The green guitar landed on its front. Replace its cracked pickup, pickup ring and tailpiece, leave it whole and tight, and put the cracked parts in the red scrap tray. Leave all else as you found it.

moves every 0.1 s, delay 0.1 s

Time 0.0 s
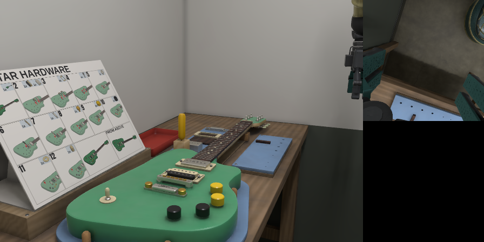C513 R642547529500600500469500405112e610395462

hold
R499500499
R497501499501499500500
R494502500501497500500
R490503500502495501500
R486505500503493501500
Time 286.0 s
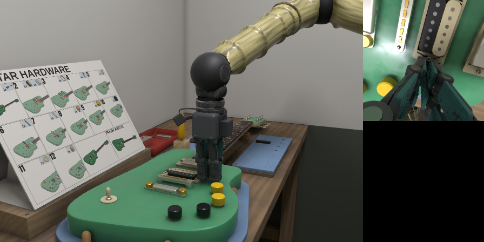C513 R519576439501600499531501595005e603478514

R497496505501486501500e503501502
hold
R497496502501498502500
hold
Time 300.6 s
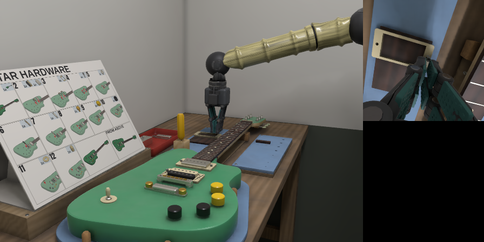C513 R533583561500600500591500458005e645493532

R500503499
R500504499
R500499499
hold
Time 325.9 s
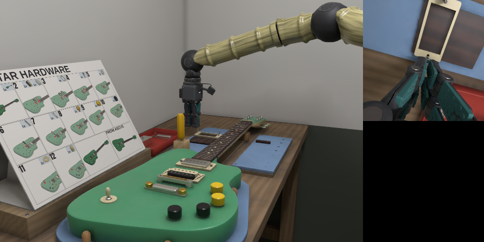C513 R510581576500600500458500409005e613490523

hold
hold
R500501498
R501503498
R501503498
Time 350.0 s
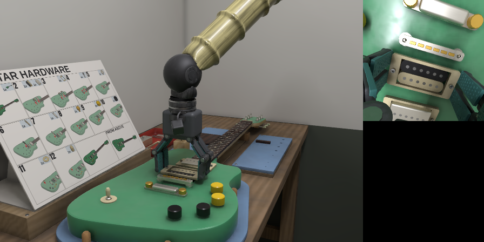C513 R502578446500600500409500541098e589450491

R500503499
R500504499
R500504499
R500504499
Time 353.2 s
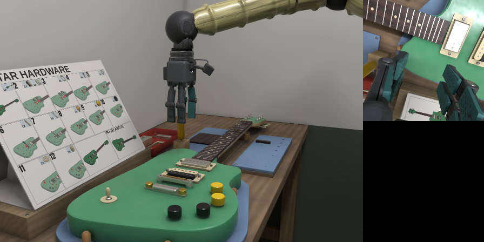C513 R502552489500600499476499403058e616470518

R500494540501458500500e509513508
R500497541501458500496e508513507
R500499540501463500500e505512506
R499499539501470500500e503511505
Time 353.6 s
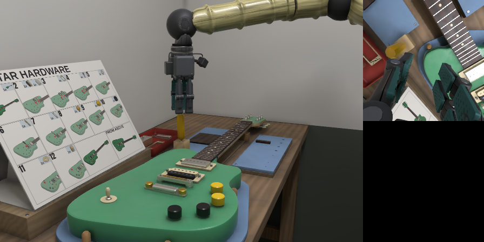C513 R502550507500600500536500407044e620476521

R498501530501480500500e501508503
R499503518501491500500e500504501
R500503508
hold
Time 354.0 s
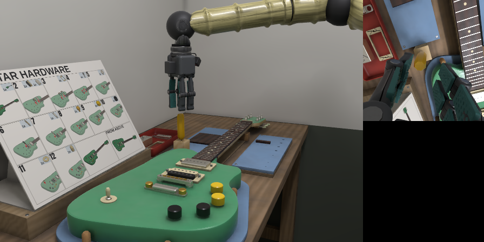C513 R501551517500600500553500415044e620479522

hold
R499501499500501500500
R499509501499507499500
R499518503498513499492
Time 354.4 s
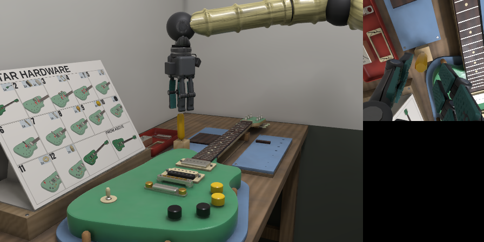C513 R501553517500600500549500413044e619479522

R499528503498513499500
R500532501498510499493
R500526499e496511502
R500516498e498509502
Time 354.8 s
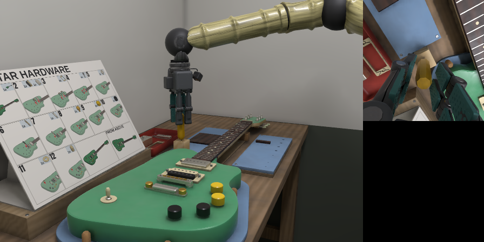C513 R501565518502600497535496407034e617483522

R499506498500500500500
R500502499
hold
hold
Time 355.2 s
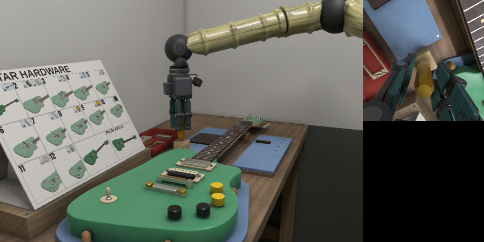C513 R500567518502600497535496407034e617484523

R500499499500500500466
hold
hold
hold
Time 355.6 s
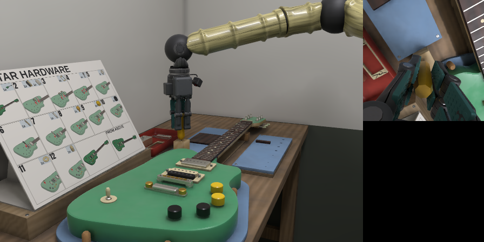C513 R500567518502600497535496407020e617484523

hold
hold
R500489499
R500478499
R500466498
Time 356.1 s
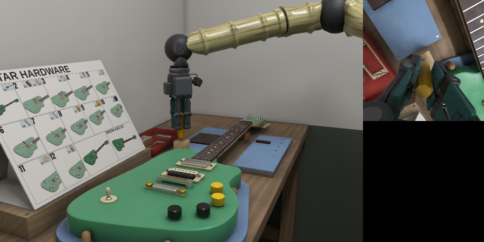C513 R500564518502600496535496407020e617482522

R500460496500497500500e504488498
R500464488500489500500e503490498
R502473478500479500500e503491498
R505485466500465500500e502495499
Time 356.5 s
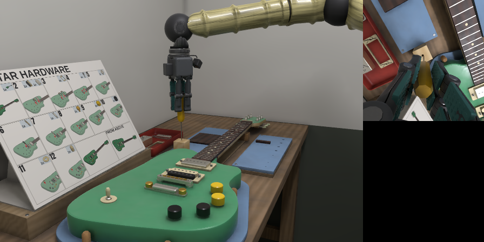C513 R501549514502600497546497411020e619477521

R507494456500454500500e502498500
R507499451500449500500e500501500
R507500452500447500500e498502500
R507501455500447501500e498502500
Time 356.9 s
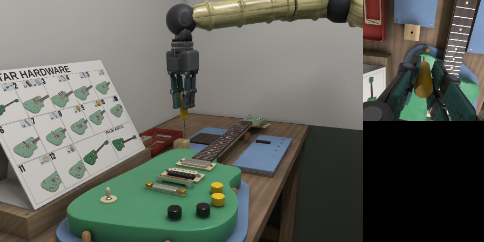C513 R504547496502600500592498462020e619477521

R507502458499447501500e498502500
R507501458499447500500e496503500
R507501457499447500500e493504499
R506500456499447500500e492502498
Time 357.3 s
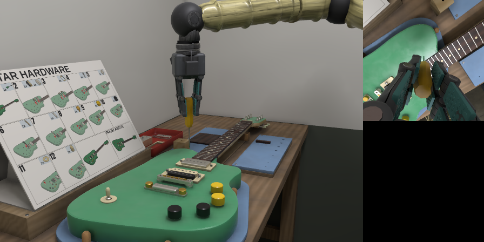C513 R507547477501600501591499541020e617478521

R505499456499447500500e491501497
R507499453499448500500e488501496
R508500449499452500500e486501495
R507500454499462500500e486499494
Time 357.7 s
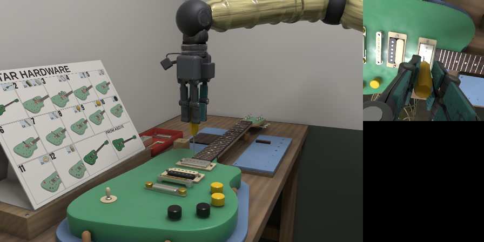C513 R511548457500600501535499594020e612478519

R505500462499473500500e486499493
R503500473499485500500
R502500483499495500500
R501499491499499500500
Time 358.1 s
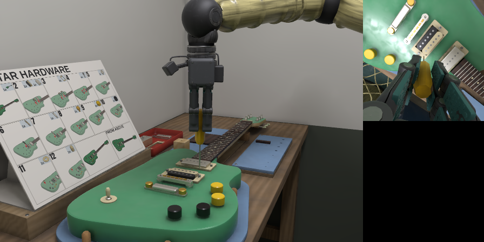C513 R513548443500600500501500600020e607477516

R501499497
hold
R500500500
hold
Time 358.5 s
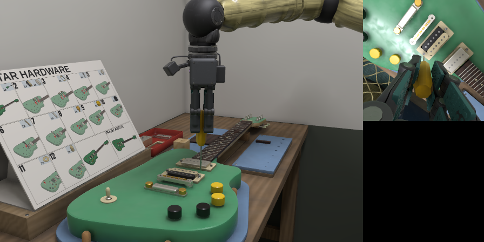C513 R513548441500600500501500600020e607477516

hold
R500506499500501500500
R499512498
R498511498
R498506499
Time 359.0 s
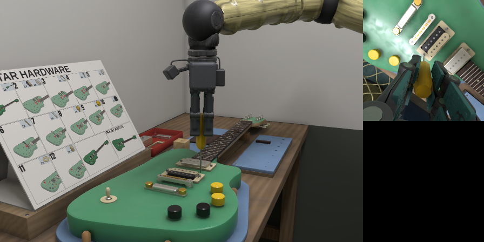C513 R513551441500600500501500600020e606478516

hold
hold
R499500500
R499497499
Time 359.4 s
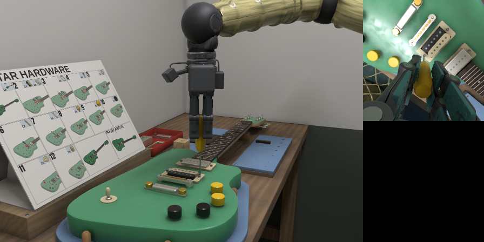C513 R513551441500600500501500600020e606477516

hold
R500497499
hold
hold
